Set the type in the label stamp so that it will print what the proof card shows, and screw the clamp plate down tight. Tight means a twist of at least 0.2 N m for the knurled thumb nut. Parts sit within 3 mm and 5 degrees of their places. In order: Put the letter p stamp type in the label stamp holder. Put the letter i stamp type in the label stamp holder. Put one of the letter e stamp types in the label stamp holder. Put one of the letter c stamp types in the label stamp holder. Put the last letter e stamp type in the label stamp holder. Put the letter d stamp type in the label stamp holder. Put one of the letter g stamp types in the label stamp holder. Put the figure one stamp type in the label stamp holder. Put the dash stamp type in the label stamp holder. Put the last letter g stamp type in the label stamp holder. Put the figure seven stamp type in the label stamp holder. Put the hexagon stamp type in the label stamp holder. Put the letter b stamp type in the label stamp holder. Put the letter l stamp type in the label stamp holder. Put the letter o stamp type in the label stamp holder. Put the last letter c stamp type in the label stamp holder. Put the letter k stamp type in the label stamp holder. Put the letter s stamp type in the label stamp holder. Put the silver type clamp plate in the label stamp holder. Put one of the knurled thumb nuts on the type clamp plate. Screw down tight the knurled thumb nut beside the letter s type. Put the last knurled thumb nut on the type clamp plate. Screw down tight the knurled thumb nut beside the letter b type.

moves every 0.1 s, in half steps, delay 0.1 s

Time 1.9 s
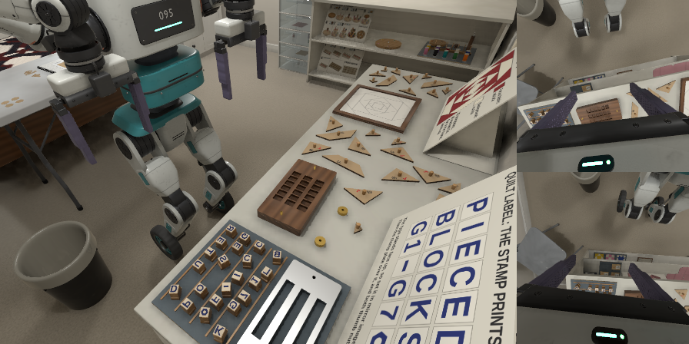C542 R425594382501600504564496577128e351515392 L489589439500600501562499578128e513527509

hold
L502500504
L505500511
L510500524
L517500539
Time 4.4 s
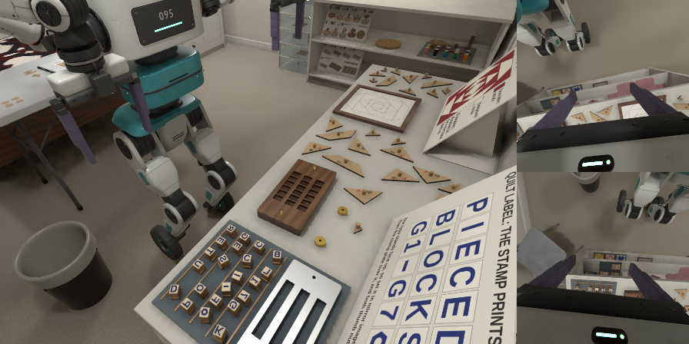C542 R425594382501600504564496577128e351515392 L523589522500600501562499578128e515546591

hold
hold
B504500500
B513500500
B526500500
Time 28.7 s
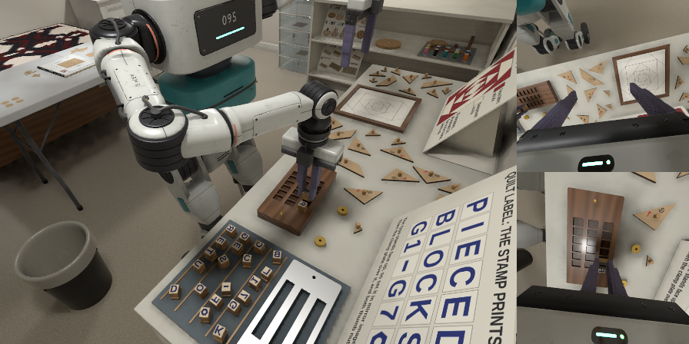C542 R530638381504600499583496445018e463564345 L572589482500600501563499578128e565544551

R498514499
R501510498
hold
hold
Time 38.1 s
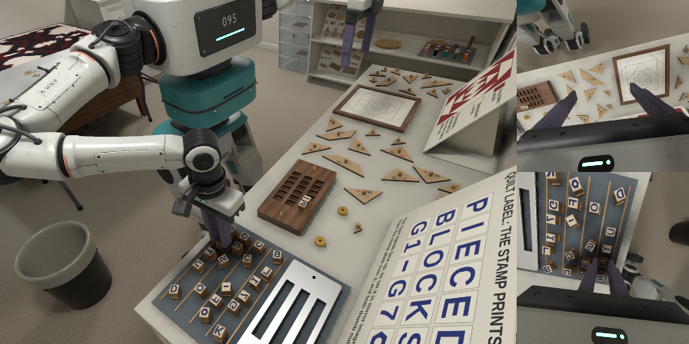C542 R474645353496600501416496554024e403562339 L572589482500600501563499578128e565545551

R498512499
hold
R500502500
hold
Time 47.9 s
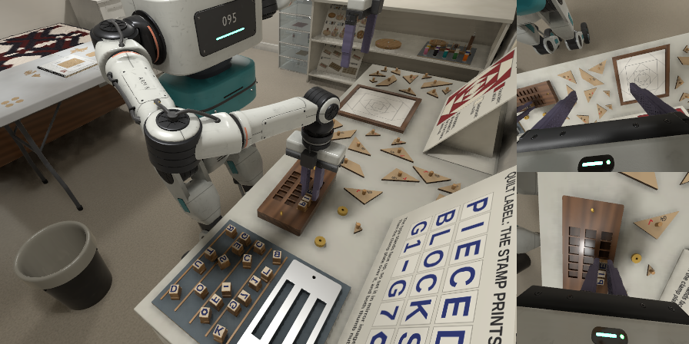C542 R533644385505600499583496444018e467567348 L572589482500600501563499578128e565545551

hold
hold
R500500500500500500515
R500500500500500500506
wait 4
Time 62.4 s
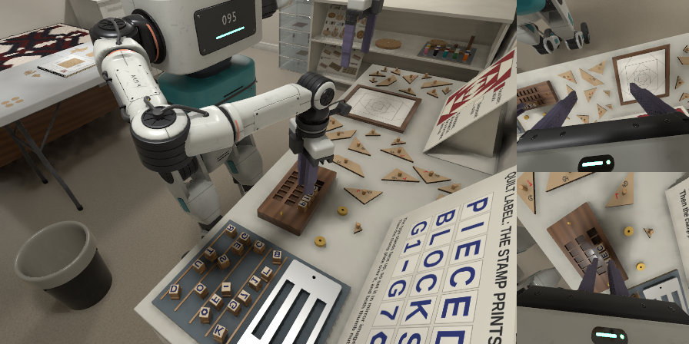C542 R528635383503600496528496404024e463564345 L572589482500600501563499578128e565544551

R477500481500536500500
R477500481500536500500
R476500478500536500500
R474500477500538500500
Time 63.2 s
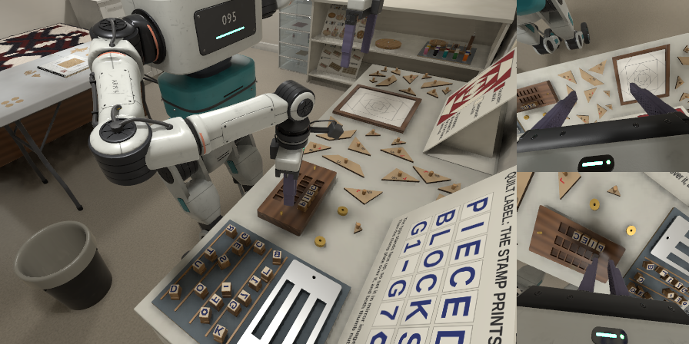C542 R516635374501600495471496404024e450565339 L572589482500600501563499578128e565544551

R473498476500536500500
R473500476500536500500
R471500475500536500500
R471500475500538500500
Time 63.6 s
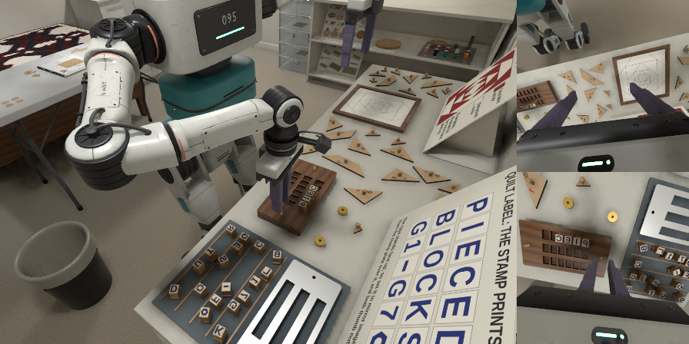C542 R509635368500600495442496419024e440565337 L572589482500600501563499578128e565544551

R473502476500538500500
R474502477500536500500
R473500476500536503500
R473500476500536503500e469490495
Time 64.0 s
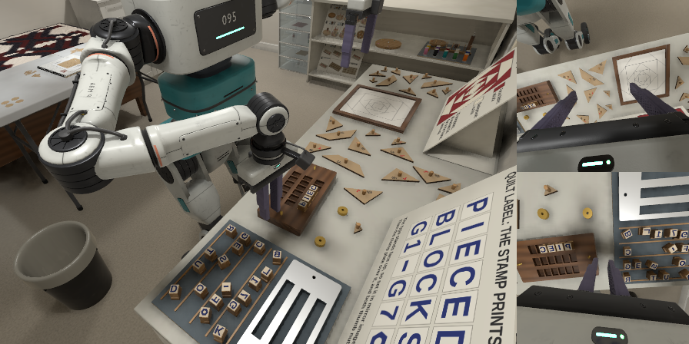C542 R503635363499600496423496436024e434565336 L572589482500600501563499578128e565544551

R474502477500536500500
R474500477500538500500
R474500477500538500500
R476500478500536500500
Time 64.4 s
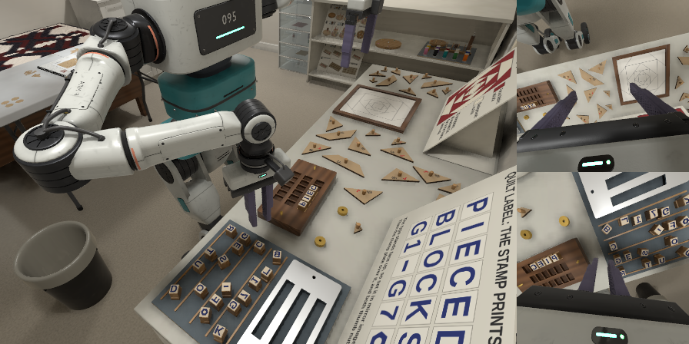C542 R497635358497600497408496461024e427564335 L572589482500600501563499578128e565544551

R477500481500536500500
R478498482500536500500
R480498483499536502500
R481500485499536502500
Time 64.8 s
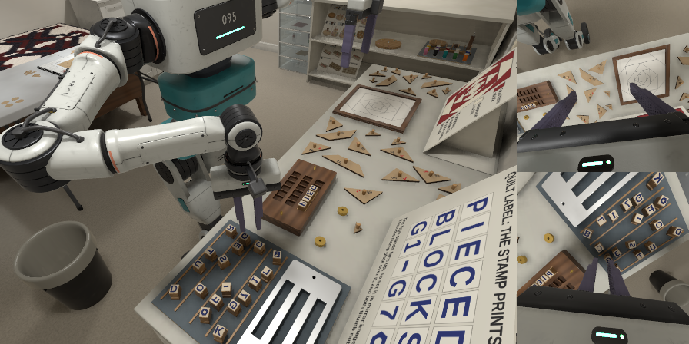C542 R491635354497600498401497488024e420563336 L572589482500600501563499578128e565544551

R483500486500538500500
R483500486500538500500
R485502487500536500500
R486502488500536500500
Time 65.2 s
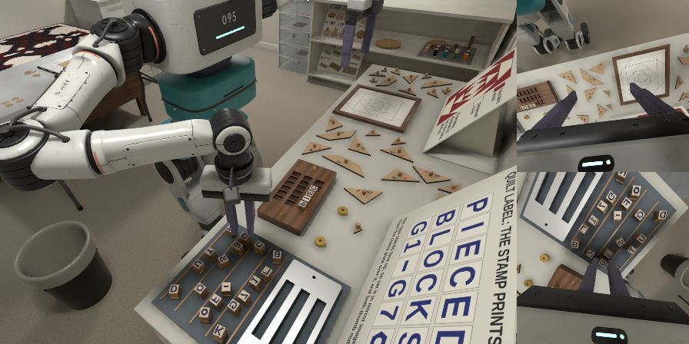C542 R487635351496600499402496518024e415563336 L572589482500600501563499578128e565544551

R488500489500536500500
R490500493500536500500
R493500495500534500500
R497500498500520500500
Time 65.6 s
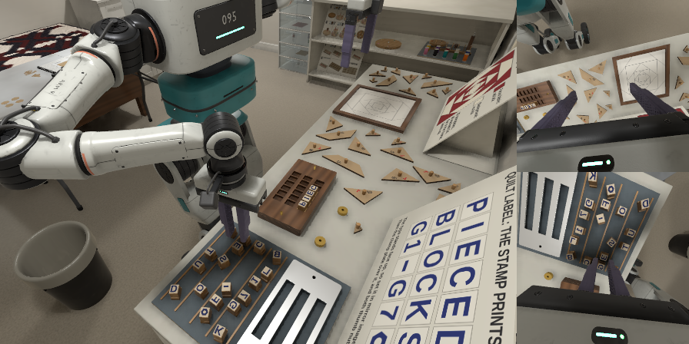C542 R485635350496600500411496544024e412563337 L572589482500600501563499578128e565544551

R498500499
hold
R500500500500500500500
hold
R500500500500502500500
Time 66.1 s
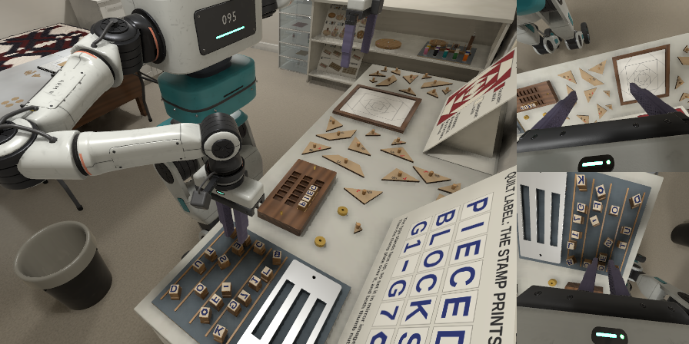C542 R484635349496600500415496553024e411563337 L572589482500600501563499578128e565544551

R500504500502508501500
R498510499502514501500
R500518497500510500500
R501524498
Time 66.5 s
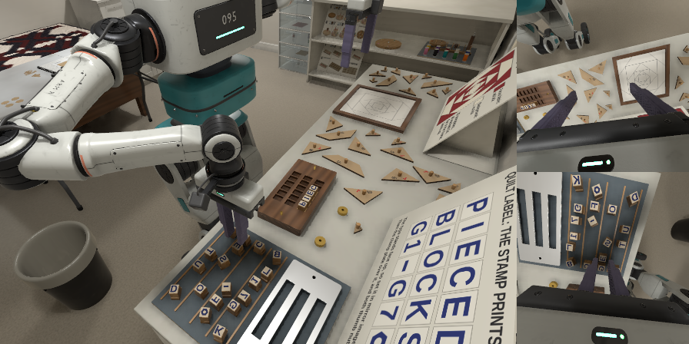C542 R484636349496600501418496557024e411563337 L572589482500600501563499578128e565544551

R500528500
R498530499
R498530499
R500526500
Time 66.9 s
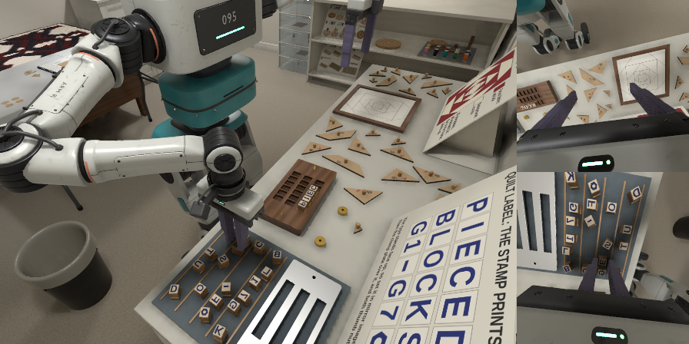C542 R484642349496600501419496559024e412565337 L572589482500600501563499578128e565544551

R500520500
R500512500
R500506500
hold
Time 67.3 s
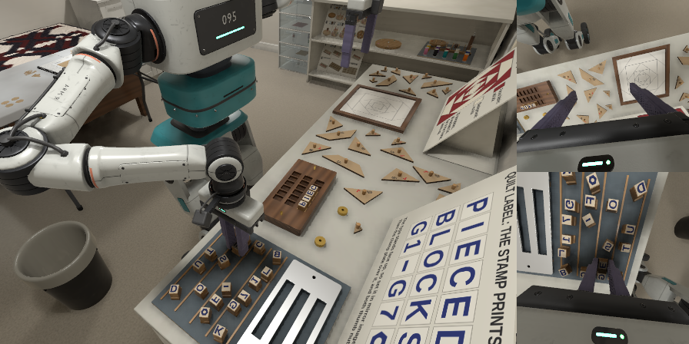C542 R484647349496600501419496559024e412567337 L572589482500600501563499578128e565544551

hold
R499500502500500500488
hold
R500500500
hold
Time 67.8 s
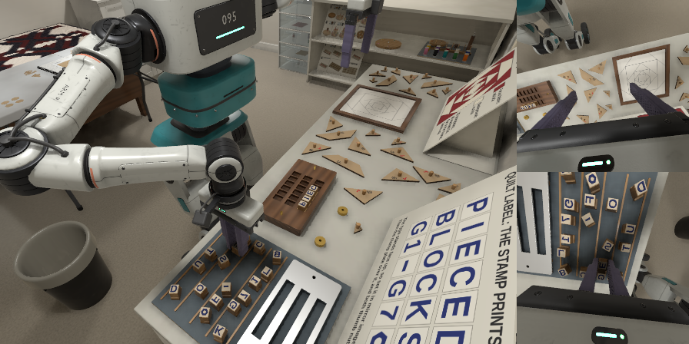C542 R484647349496600501419496559018e412567337 L572589482500600501563499578128e565544551

hold
R500500500500500500494
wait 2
R501486498
R501470498
R500454500
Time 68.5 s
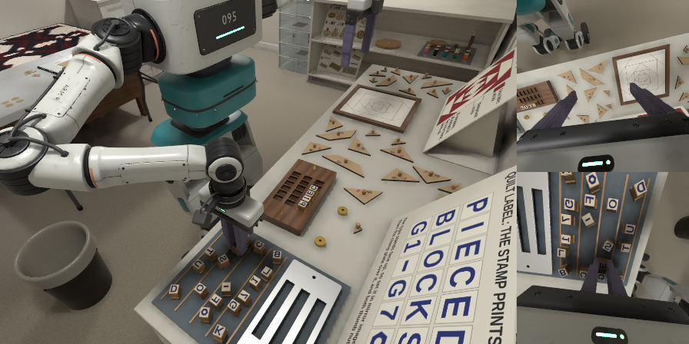C542 R484646349496600501419496559018e412566337 L572589482500600501563499578128e565544551

R500444500
R500452500500492500500
R503466502500482500500
R504482505499474502500
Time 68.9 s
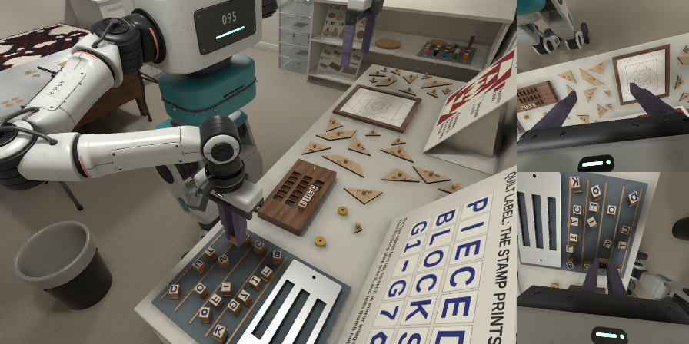C542 R484635349496600501418496557018e411563337 L572589482500600501563499578128e565544551

R508494506499466502500
R510500507500464500500
R510502510500464500500
R514500512500462500500
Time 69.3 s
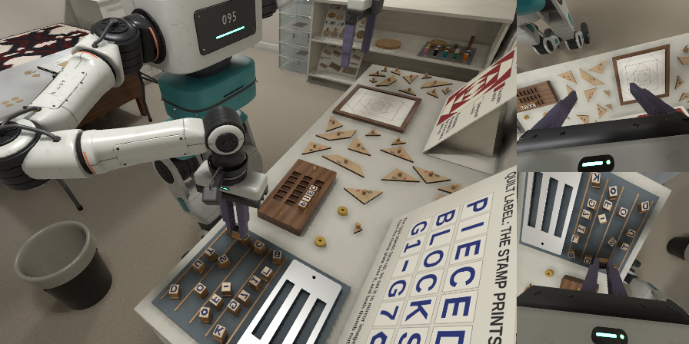C542 R485633350495600499407496535018e413563336 L572589482500600501563499578128e565544551

R517500514500462500500e519496497
R517500514500464500500
R517500517501464498500
R519502518500464500500
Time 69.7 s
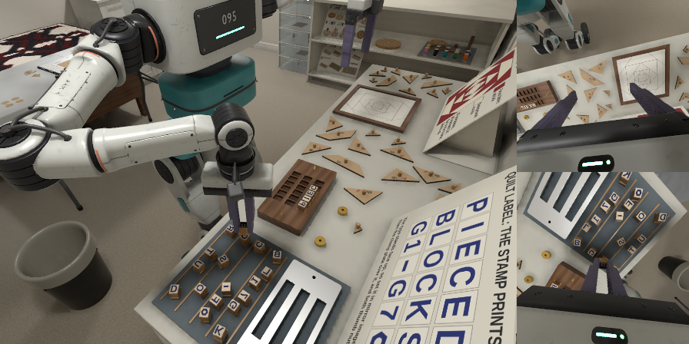C542 R489633353496600498400496503018e418563336 L572589482500600501563499578128e565544551

R521502519500464500500
R522500520500464500500
R523498523500462500500
R524498524500462500500
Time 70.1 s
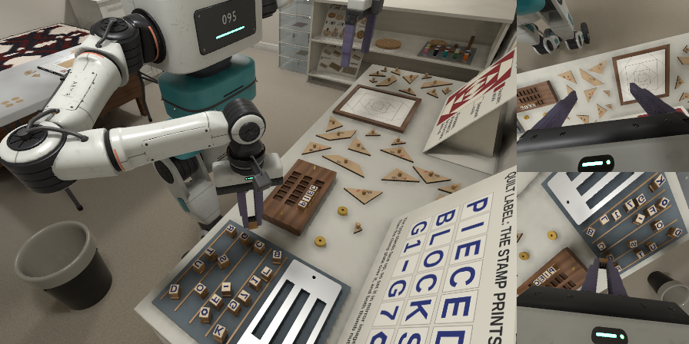C542 R494633356496600497402496478018e423564335 L572589482500600501563499578128e565544551

R527500524501464498500
R529500525501464498500
R529498525500464500500
R527500524500464500500
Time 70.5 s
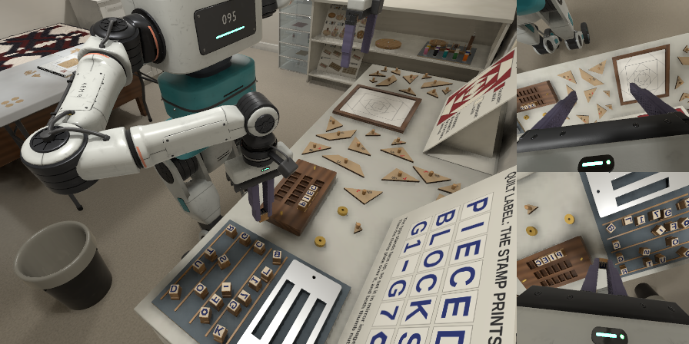C542 R500633362498600497413496451018e430565336 L572589482500600502563499578128e565544551

R527502524500462500500
R529500525500462500500
R530498526500464500500
R529500528501464498500
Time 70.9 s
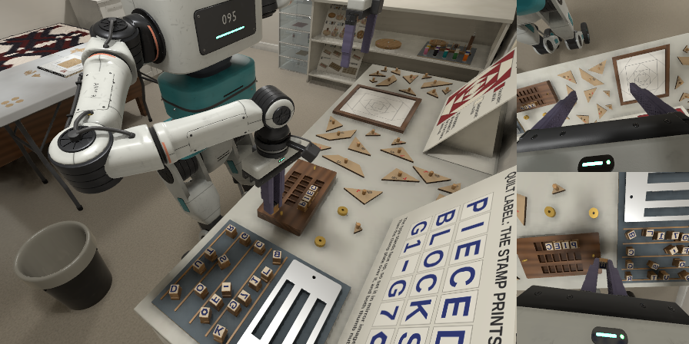C542 R506633367498600496431496428018e439566337 L572589482500600502563499578128e565544551

R529502528501464498500
R530500526498464499500e539494510
R532498527498464499500
R529500528500464500500
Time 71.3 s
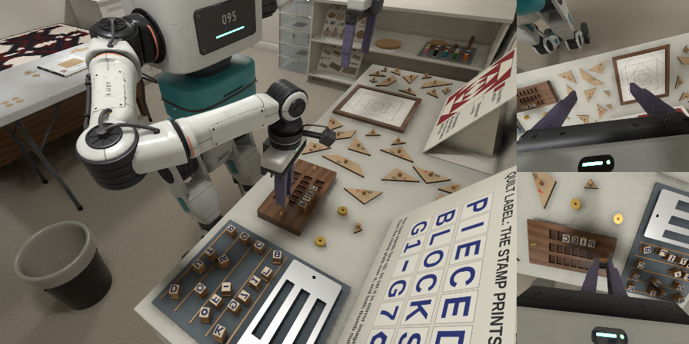C542 R514633373500600495457495410018e450565340 L572589481500600501563499578128e565544551

R528502527500462500500
R529502525501462498500
R529502525501464498500
R527500524500464500500
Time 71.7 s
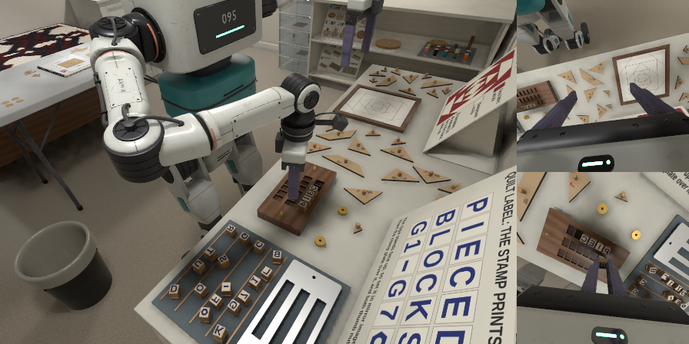C542 R521633378501600496481496402018e456565342 L572589482500600502563499578128e565544551

R527500524500464500500
R526500523500464500500
R524498522500464500500
R522498520501462498500
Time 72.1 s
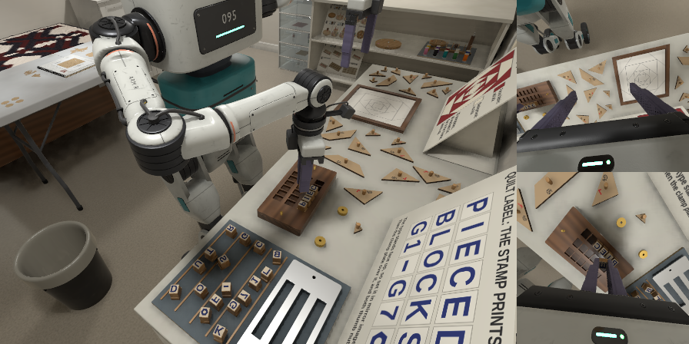C542 R527633384502600496510496401018e463565345 L572589482500600502563499578128e565544551

R521498519501462498500
R519498518500464500500
R519500515498464499500
R516500516498464499500
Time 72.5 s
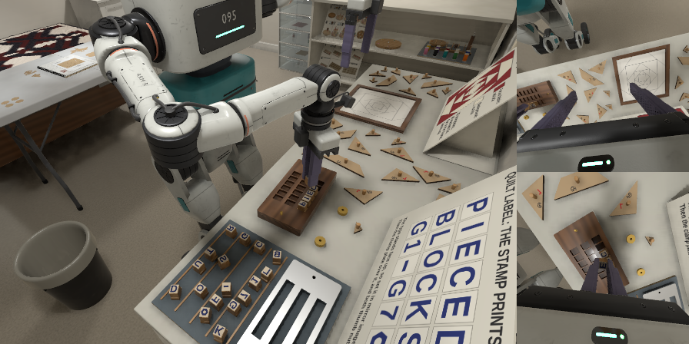C542 R532633388503600497538496407018e469564348 L572589482500600501563499578128e565544551

R516500516500464500500
R515502513500462500500
R513500509500462500500
R510498507500464500500
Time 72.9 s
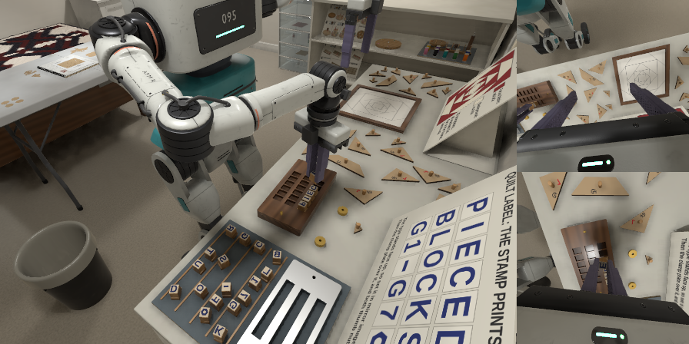C542 R536633392504600498563496422018e473564351 L572589482500600501563499578128e565544551

R507500507500468500500
R504500505500480500500
hold
hold
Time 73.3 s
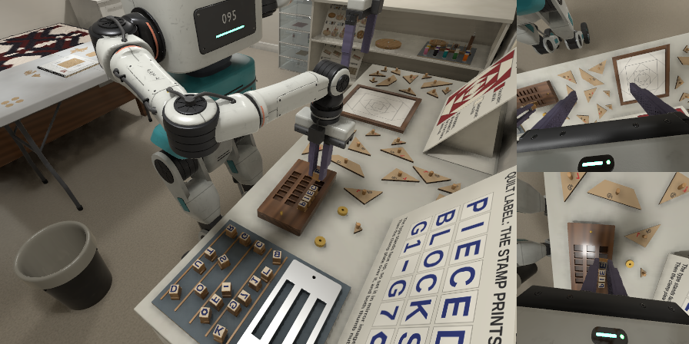C542 R538633394504600498579496439018e474563353 L572589482500600501563499578128e565544551

R502504501500492500500
R502508501500484500500
R502514501
R500518500
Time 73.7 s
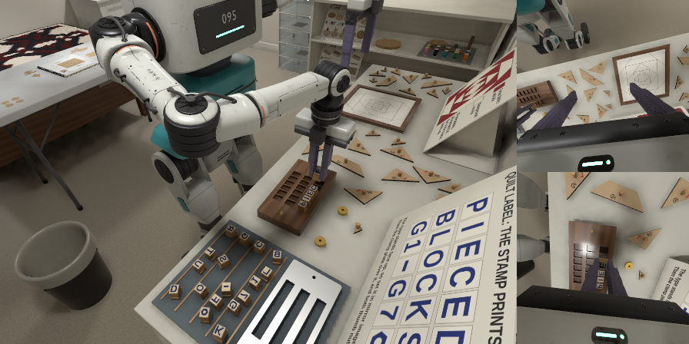C542 R538634394504600499583496444018e475563353 L572589482500600501563499578128e564544551

R500520500
R500520500
R499520502
R500518500
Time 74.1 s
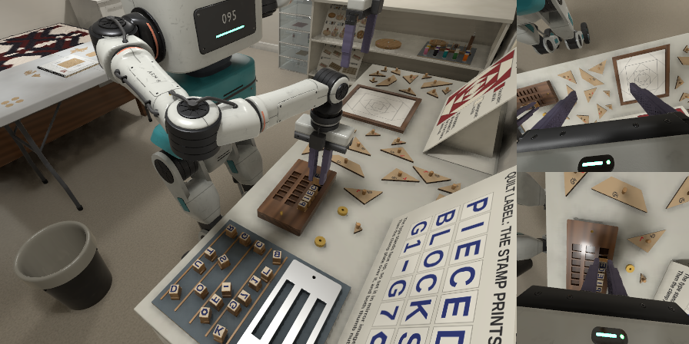C542 R538638394504600499583496445018e475565353 L572589482500600501563499578128e564544551

R501514498
R500508500
hold
hold
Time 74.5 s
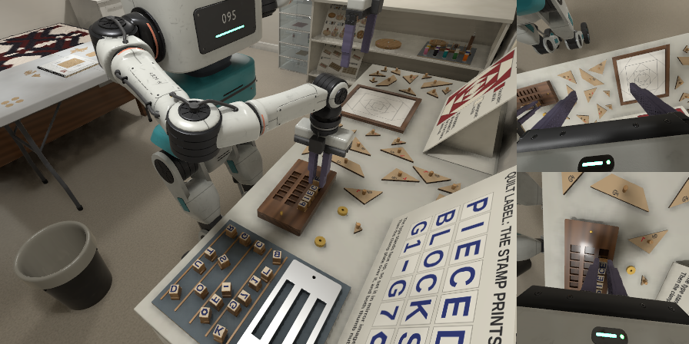C542 R539640394505600498583495445018e475566353 L572589482501600501563499578128e564544551

R500508500
R498510499
R497510500
R496512499
